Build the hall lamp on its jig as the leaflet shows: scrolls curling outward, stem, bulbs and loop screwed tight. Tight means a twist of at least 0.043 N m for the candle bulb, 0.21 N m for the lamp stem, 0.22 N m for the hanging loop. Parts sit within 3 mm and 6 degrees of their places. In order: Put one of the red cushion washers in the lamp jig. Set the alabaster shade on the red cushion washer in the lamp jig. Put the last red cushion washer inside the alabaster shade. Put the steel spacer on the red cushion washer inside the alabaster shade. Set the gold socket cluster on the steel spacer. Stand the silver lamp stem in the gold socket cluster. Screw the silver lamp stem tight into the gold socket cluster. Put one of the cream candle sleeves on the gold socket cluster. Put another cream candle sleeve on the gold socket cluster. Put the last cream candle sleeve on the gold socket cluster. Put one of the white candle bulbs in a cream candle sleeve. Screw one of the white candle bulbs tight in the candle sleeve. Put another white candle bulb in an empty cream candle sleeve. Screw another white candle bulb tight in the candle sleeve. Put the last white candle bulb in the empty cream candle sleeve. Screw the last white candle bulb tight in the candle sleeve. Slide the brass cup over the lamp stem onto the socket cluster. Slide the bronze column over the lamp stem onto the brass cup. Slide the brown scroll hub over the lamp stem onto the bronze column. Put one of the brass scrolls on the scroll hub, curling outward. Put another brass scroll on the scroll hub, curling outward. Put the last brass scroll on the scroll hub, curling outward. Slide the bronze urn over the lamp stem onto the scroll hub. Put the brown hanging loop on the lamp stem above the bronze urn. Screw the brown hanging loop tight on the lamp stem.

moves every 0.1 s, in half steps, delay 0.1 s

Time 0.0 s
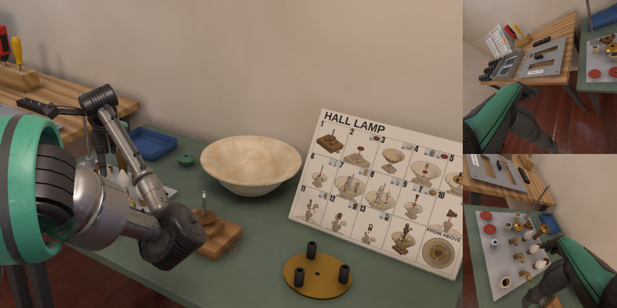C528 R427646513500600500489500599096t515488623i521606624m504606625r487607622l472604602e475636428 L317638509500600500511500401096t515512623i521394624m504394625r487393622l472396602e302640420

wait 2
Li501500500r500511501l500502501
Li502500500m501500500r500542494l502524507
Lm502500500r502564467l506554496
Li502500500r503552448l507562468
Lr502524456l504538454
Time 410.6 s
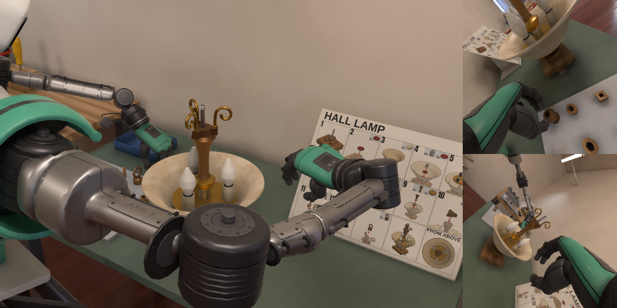C528 R534626453490581557438450560028t515525624i524568625m506569625r490540566l479539560e499588356 L451675549500600500410500545024t515473624i524434625m506434625r490460566l478461559e354603542

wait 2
Lt500501501i500498501m500501500
Lt500509502i499488503m500507496
Lt500523502i497475502m499518478
Lt500533499i495468499m500520462
Lt500531497i493473496m501512460
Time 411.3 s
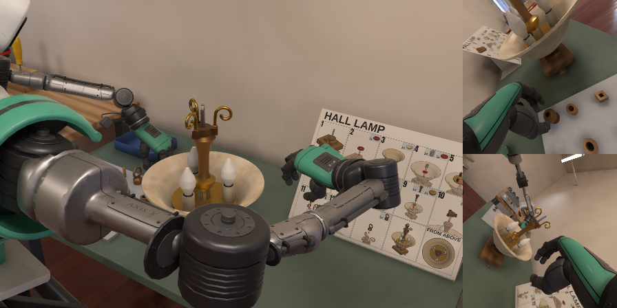C528 R534626454490581557438450560028t515525624i524568625m506569625r490540566l479539560e499588356 L451675549500600500410500544035t515482626i523421628m505443618r490460566l478461559e354603542

Li494485496m501505472
Lm500501488
Lm500501495
hold
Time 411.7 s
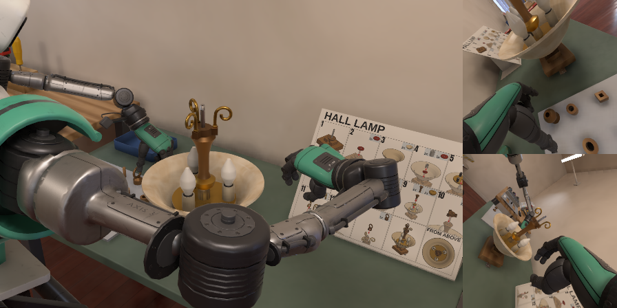C528 R534626454490581557438450560028t515525624i524568625m506569625r490540566l479539560e499588356 L451675549500600500410500544071t515512623i516396624m506456576r490460566l478461559e354603542

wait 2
L500500500t500490501i500506501
L500502500t500484501i500511501
Lt500485501i500512501
Lt500488500
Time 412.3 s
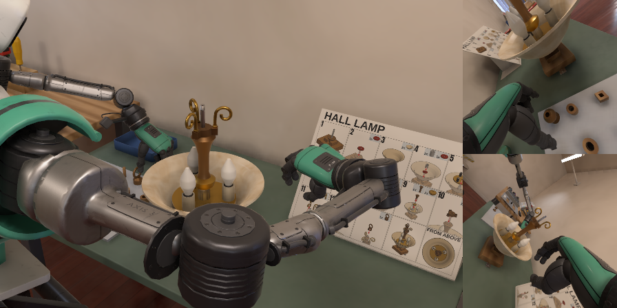C528 R534626454490581557438450560028t515525624i524568625m506569625r490540566l479539560e499588356 L451676549500600500410500544059t515503624i515403626m506456575r490460566l478461559e354603542

Lt500487500i500508499
L500502497t500488500i500510499
L499512496t500495500i500510500
L499526496t500497500i500505500e506504498
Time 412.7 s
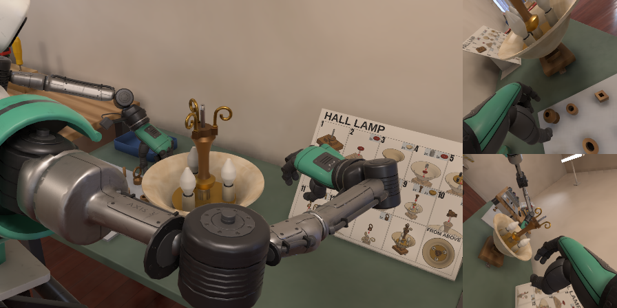C528 R534626454490581557438450560028t515525624i524568625m506569625r490540566l479539560e499588356 L451676549500600500410500544037t515487624i515415625m506456575r490460566l478461559e354603542

L500534497t500501500i500501500
L502532499t500496500i500505500m500500498r500500499
L499522498t500499500i500502500m500500499r500499500
Lt500498500i500503500
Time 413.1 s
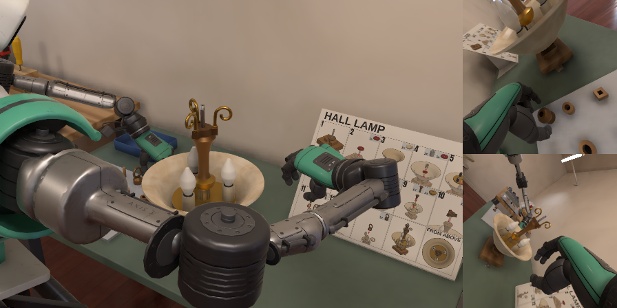C528 R534626453490581557438450560028t515525624i524568625m506569625r490540566l479539560e499588356 L451682548500600500410500544032t515485624i515420625m506456574r490460566l478461559e355605542

L500500500m500500501r500500501
hold
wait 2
Lt500495500i500505500
L498498501
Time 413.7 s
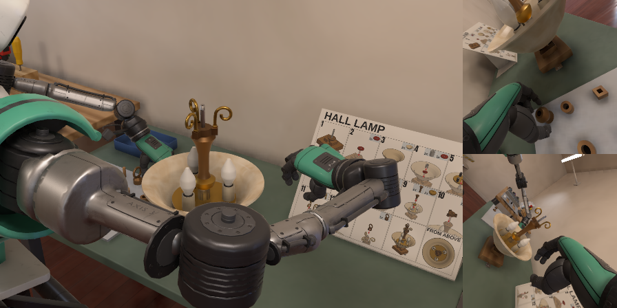C528 R534626454490581557438450560028t515525624i524568625m506569625r490540566l479539560e499588356 L451683548500600500410500544029t515483624i515423625m506456574r490460566l478461559e356605542

L500498503i500505500
Lt500496500i500505500
Lt500496500i499505500
Lt500496500i499505500
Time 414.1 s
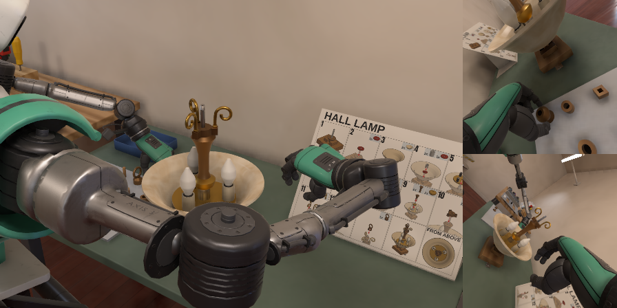C528 R534626454490581557438450560028t515525624i524568625m506569625r490540566l479539560e499588356 L451683548500600500410500544020t515478624i516430625m506456574r490460566l478461559e356605542

Lt500496500i500501500
Lt500497499i501504499r500500499
Lt500492498i501508498m500500497r500500497l501500498
Lt501489497i502512497
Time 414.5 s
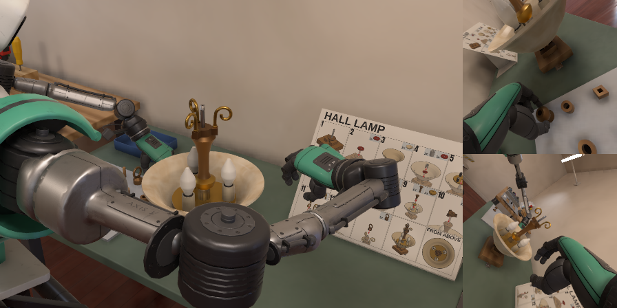C528 R534626453490581557438450560028t515525624i524568625m506569625r490540566l479539560e499588356 L451683548500600500410500544017t515476624i515431626m506456574r490460566l478461559e356605542

Lm500500497r500500497l501500497
L499498498t501489498i501512497m500500497r500500497
L499488498m500500497r500500497l500500498
L500468497m500500497r500500497l500500498
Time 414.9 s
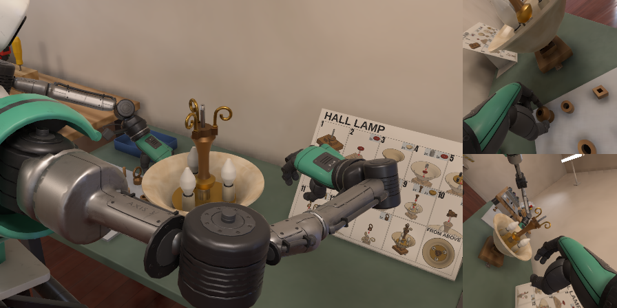C528 R534626454490581557438450560028t515525624i524568625m506569625r490540566l479539560e499588356 L451683548500600500410500544016t515475624i515432625m506456570r490460562l479461556e355605542

L504442492m500500497r500500497l500499498
L507414484
L514394476m500500497r500499497l500499498e490454510
L521386465e500448510
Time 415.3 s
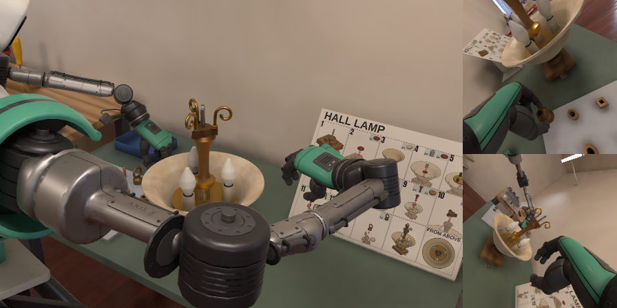C528 R534626454490581557438450560028t515525624i524568625m506569625r490540566l479539560e499588356 L452669546500600500410500544016t515476624i515432625m506456567r490460559l479460554e353601543

L525384461m500500497l500499498
L527384460500502500500
L527384460m500499498r500499499
L527382457e523456502
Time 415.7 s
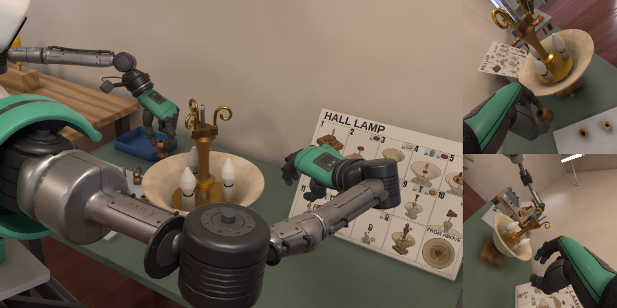C528 R534626453490581557438450560028t515525624i524568625m506569625r490540566l479539560e499588356 L458644537500600501411500545016t515476624i515432625m506456564r490459557l478459552e354591544

L526382453e527452501
L527382450r499499499e530452499
L528386449e533454496
L531388449e541452493
